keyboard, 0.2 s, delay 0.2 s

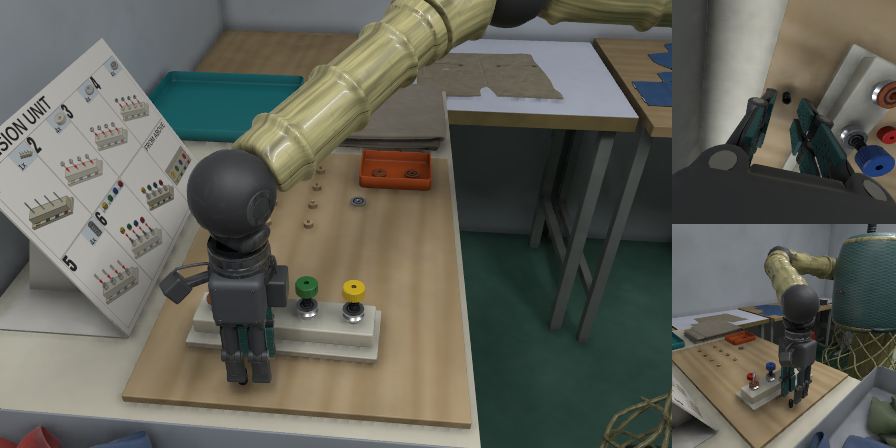R -102 568 525, 0 100 0, 4 0 100, 30. Base. Camera 1426, 0 58 81, 100 0 0

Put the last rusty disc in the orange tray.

> a11 r32 w21 z10
